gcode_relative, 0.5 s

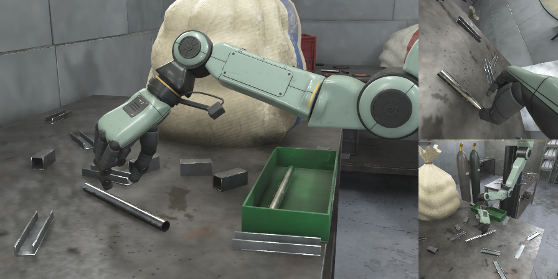R 556 -506 63, 8 -37 -93, 98 19 1, 21, tips 19 28 149, 20 84 150, 8 52 90, -13 49 80. Camera 839 339 373, -47 -84 -26, -87 49 -1

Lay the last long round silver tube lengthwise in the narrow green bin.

G91 G1 X0.7 Y0.2 Z-19.4 A-1.8 B0.9 C2.6 S20.6
